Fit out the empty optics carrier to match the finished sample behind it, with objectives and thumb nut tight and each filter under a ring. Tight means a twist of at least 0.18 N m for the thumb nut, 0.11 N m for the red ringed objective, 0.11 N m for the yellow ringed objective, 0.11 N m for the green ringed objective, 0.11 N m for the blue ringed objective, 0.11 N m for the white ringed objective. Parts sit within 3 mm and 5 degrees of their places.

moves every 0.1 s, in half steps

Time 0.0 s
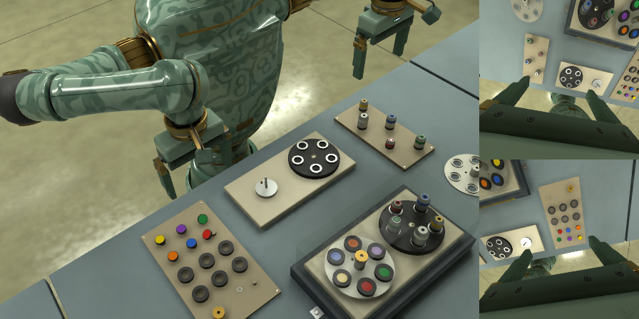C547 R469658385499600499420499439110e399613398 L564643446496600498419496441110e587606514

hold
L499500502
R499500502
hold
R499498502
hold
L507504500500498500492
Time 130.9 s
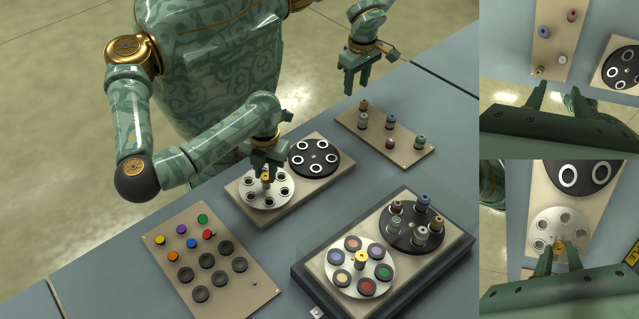C547 R498711426500600499589500454025e439658388 L565693487496600499419496441047e599637551

R499500502500526500500
R500500500500526500500
R500500500500526500500
R499500502500526500500
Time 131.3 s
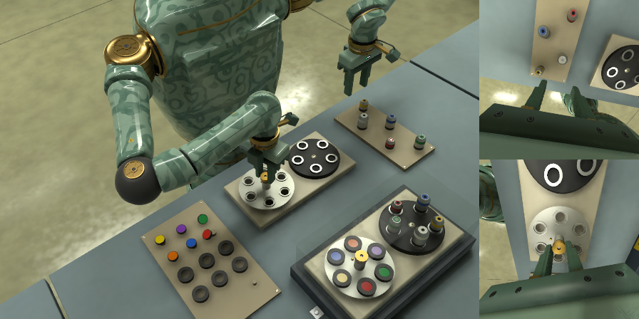C547 R498711426500600499578500438025e439660388 L565693487496600499419496441047e599637551

R499500502500526500506
R500500500500526500500
R500500500498538499506
R500500500498560499500
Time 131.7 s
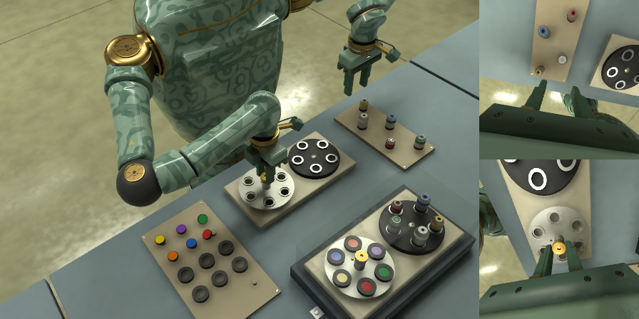C547 R497711426500600498559499419025e439662388 L565693487496600499419496441047e599637551

R500500500500574500500
R500500500500562500506
R500500500500530500500
R500500500500508500500
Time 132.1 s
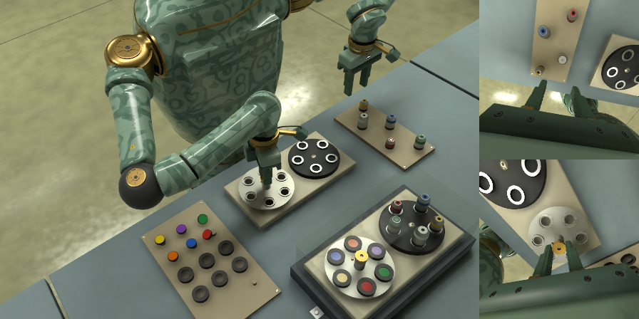C547 R497711427499600499528499404025e439666389 L565693487496600499419496441047e599637551

hold
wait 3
R500500500500500500515
R500500500500500500512
hold
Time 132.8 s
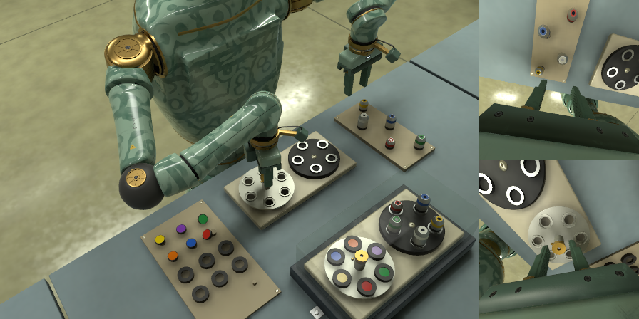C547 R497711427499600499527499404037e439666389 L565693487496600499419496441047e599637551

hold
hold
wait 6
R499498502500486500500
R499498502500462500500
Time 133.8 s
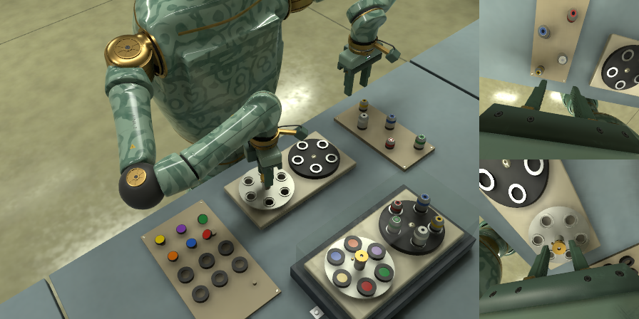C547 R497711427499600499535499406037e439666389 L565693487496600499419496441047e599637551

R497500501500444500500
R498500499500438500500
R500498500500438500500
R500498500502440501500
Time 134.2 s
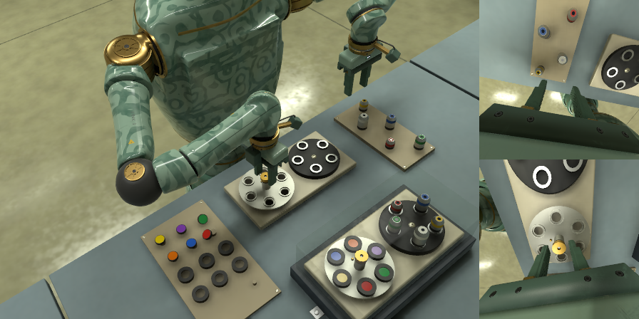C547 R497711426499600499573500432037e439662388 L565693487496600499419496441047e599637551

R499500502502440501500
R500498500500440500500
R499498502500438500500
R500498500500438500500
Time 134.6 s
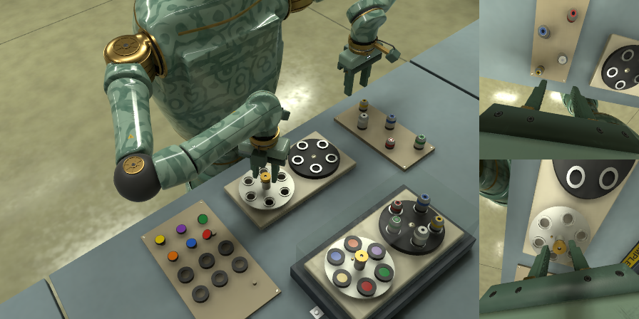C547 R498711426499600499596500472037e439657388 L565693487496600499419496441047e599637551

R500500500500440500500
R500500500500440500500
R500498500500440500500
R499498502502440501500
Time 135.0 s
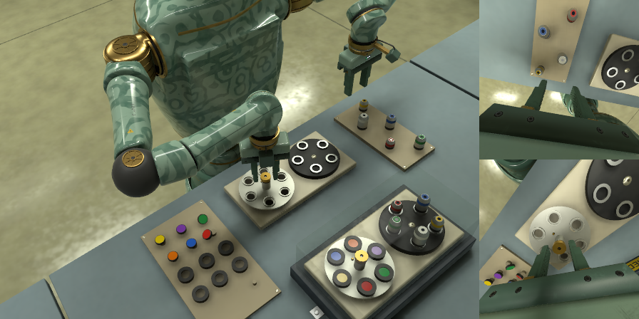C547 R499711425500600499598501518037e440653387 L565693487496600499419496441047e599637551

R499498502500438500500
R497500501500438500500
R498500499500440500500
R500500500502440501500
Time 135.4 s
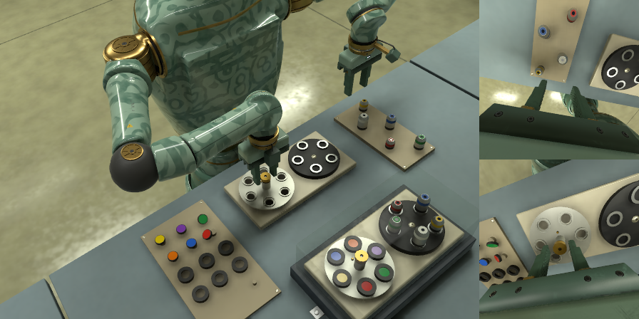C547 R499711425500600499580501560037e440649387 L565693487496600499419496441047e599637551

R500498500500438500500
R500498500500438500500
R500498500500440500500
R499500502500440500500
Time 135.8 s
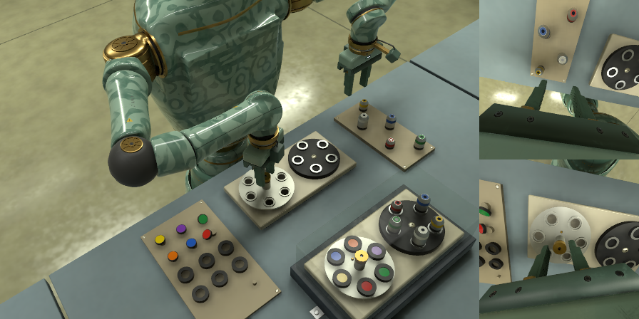C547 R500711426500600499544501590037e440645387 L565693487496600499419496441047e599637551

R499500502500440500500
R500498500502440501500
R499498502501438503500
R500498500500438500500
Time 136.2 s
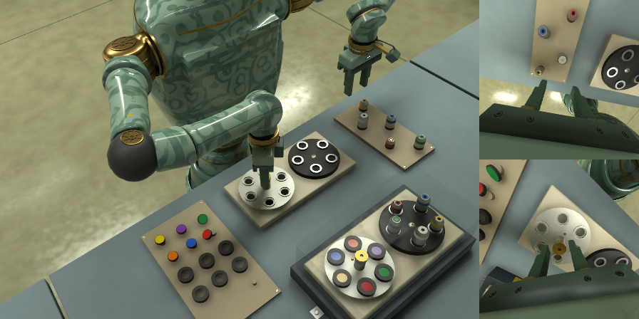C547 R500711426499600499499501600037e441641387 L565693487496600499419496441047e599637551

R499500502500440500500
R500500500500454500500
R500498500500478500500
hold
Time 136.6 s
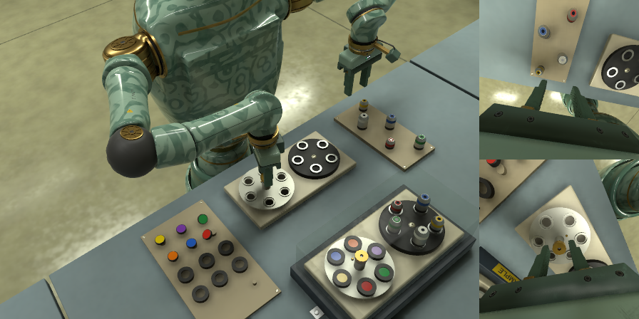C547 R500711427499600499472501596037e441639387 L565693487496600499419496441047e599637551

hold
R500500500
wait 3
R499498502500500500496
hold
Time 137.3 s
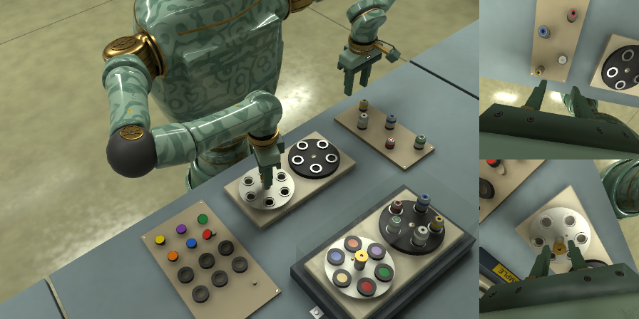C547 R500711427499600499473501596033e441639387 L565693487496600499419496441047e599637551

R500500500500500500496
R500500500
R500500500500500500496
hold
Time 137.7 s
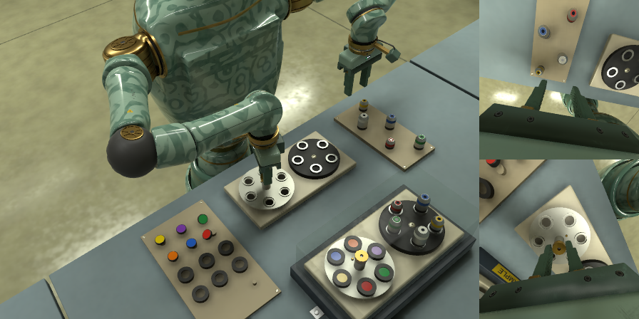C547 R501711427499600499473501596026e441639387 L565693487496600499419496441047e599637551

R500498500500500500496
hold
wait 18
R498498499500516500500
R498498499498544499500
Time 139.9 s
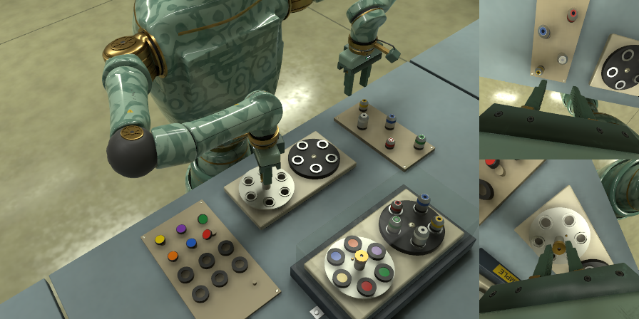C547 R500711427499600499477500597025e441639387 L565693487496600499419496441047e599637551

R500498500498566499500
R500500500498572499506
R500500500498572499506
R500500500498574499500
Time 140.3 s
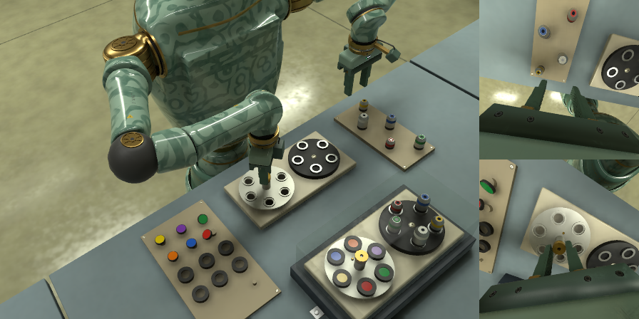C547 R500711426499600499528501596025e441643387 L565693487496600499419496441047e599637551

R498500499500564500506
R498500499500544500500
R498500499500528500500
R499500502500524500500
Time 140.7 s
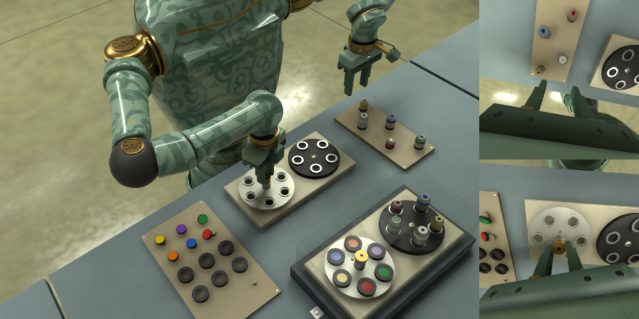C547 R500711426499600500560501580025e440646387 L565693487496600499419496441047e599637551

R499500502498524499506
R499500502498522499500
R499500502500522500500
R500500500500524500506
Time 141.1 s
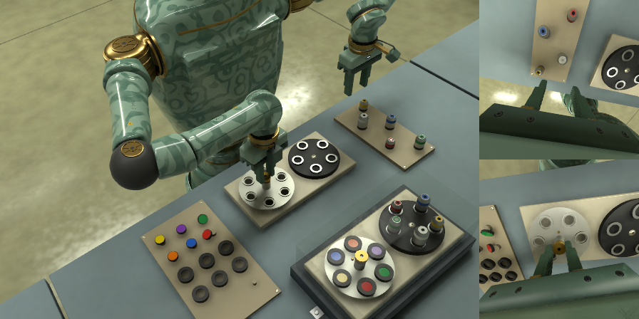C547 R499711426500600499573501568024e440648387 L565693487496600499419496441047e599637551

R500500500500526500500
R500500500500526500500
R499500502500524500500
R499500502500524500500
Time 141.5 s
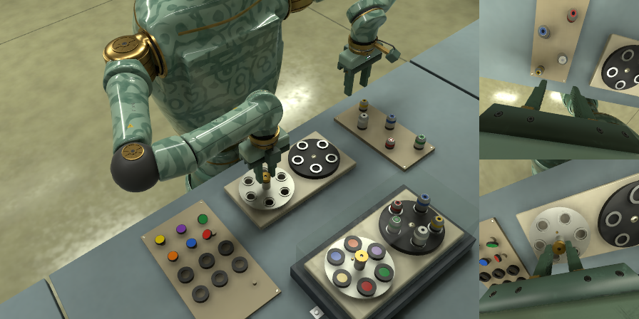C547 R499711425499600499585501553025e440649387 L565693487496600499419496441047e599637551

R499500502500526500506
R500498500500526500500
R500498500500526500500
R500498500498524499500
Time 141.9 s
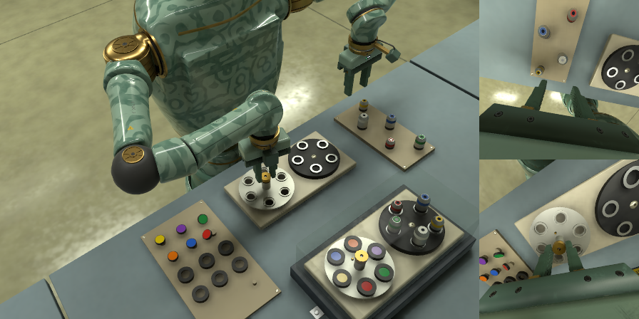C547 R499711425499600499593501536025e440651387 L565693487496600499419496441047e599637551

R499500502498524499500
R499500502500524500500
R499500502500536500500
R500500500500554500500
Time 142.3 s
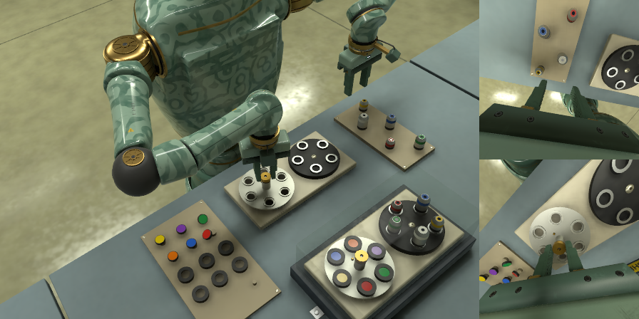C547 R499711425500600499599501515025e440653387 L565693487496600499419496441047e599637551

R500500500500568500500
R499500502500572500500
R499500502498572499500
R499500502498574499500
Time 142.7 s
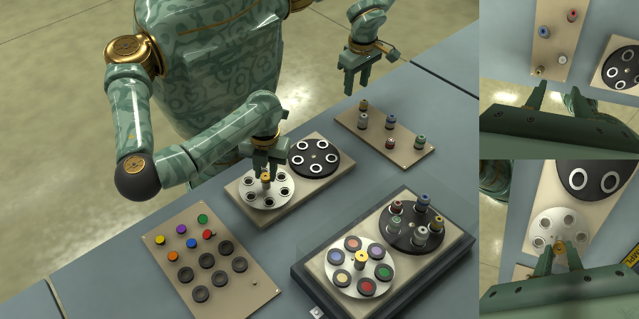C547 R498711426500600499593500464026e439658388 L565693487496600499419496441047e599637551

R500500500500564500500
R497500501500542500500
R499500502500528500500
R499498502500524500500
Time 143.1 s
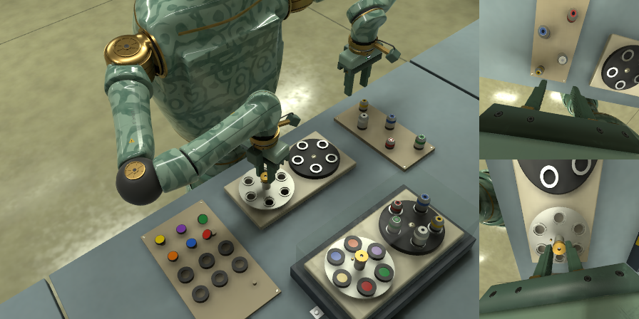C547 R498711426500600499574499433024e439661388 L565693487496600499419496441047e599637551

R499498502500522500500
R499500502500522500506
R499500502500524500500
R497500501500526500500
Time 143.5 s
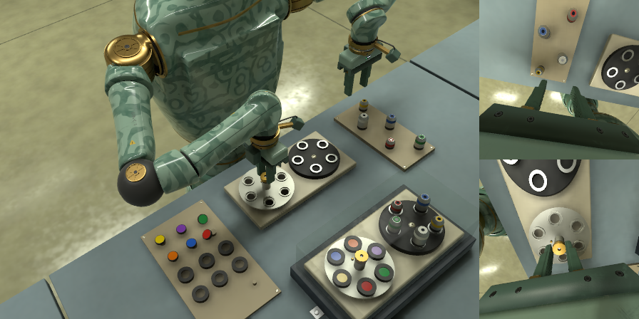C547 R498711426500600499562499422024e439663389 L565693487496600499419496441047e599637551

R498498499500526500500
R500498500502520501500
R500498500500510500506
hold
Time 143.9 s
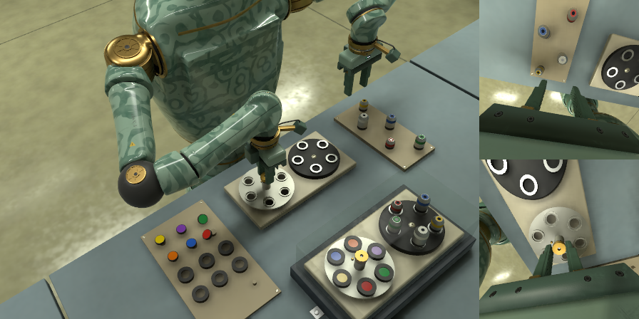C547 R498711427499600499551500414025e439664389 L565693487496600499419496441047e599637551

hold
hold
hold
R500498500500500500515
R500498500500500500512
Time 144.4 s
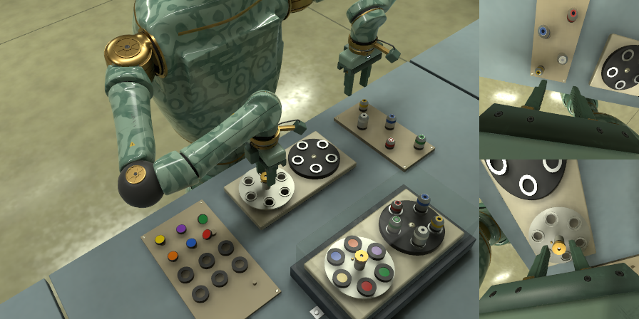C547 R498711426499600499551499414040e439664389 L565693487496600499419496441047e599637551

R499500502
hold
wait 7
R500500500500500500493
R497502501
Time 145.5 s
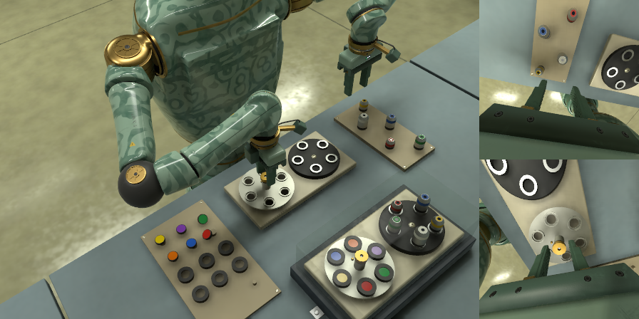C547 R498711427499600499551499414037e439664389 L565693487496600499419496441047e599637551

R497502501
R498502499501500498493
hold
R499500502500500500493
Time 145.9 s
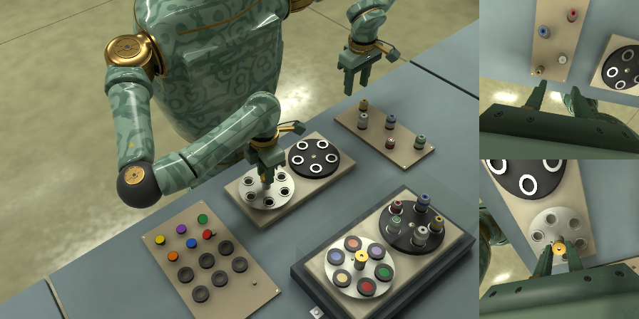C547 R497712426500600500551500414025e438664389 L565693487496600499419496441047e599637551

hold
hold
hold
hold
hold
R500500500
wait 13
R500500500500500500515
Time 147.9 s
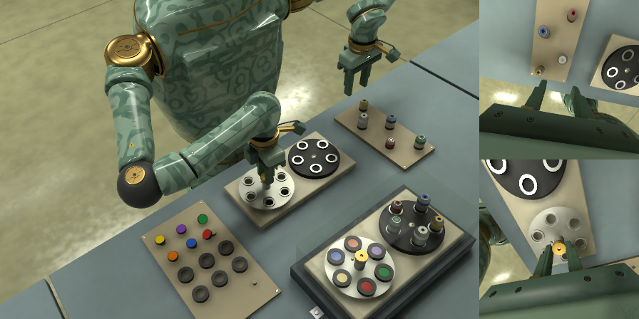C547 R497712426500600499551500414024e438664389 L565693487496600499419496441047e599637551

R500500500500500500514
hold
hold
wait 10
R499498502500486500500
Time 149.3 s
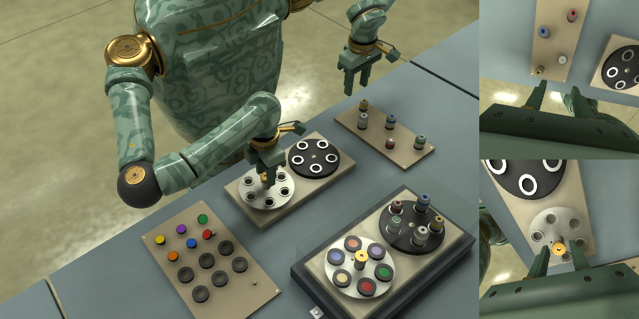C547 R497712426500600499551500414038e438664389 L565693487496600499419496441047e599637551

R499498502500462500500
R499500502500444500500
R500500500500438500500
R498498499500438500500
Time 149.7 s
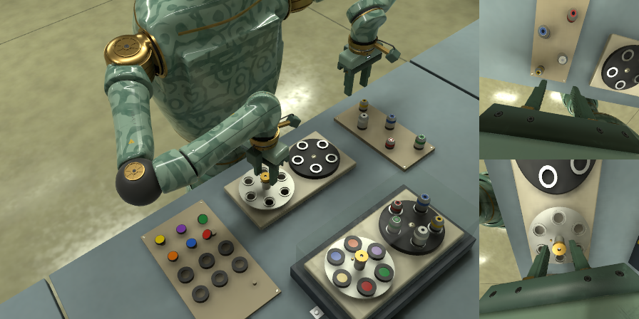C547 R498712426500600499579500438038e439661388 L565693487496600499419496441047e599637551

R498498499500440500500
R499500502502440501500
R500498500500440500500
R500498500501438498500
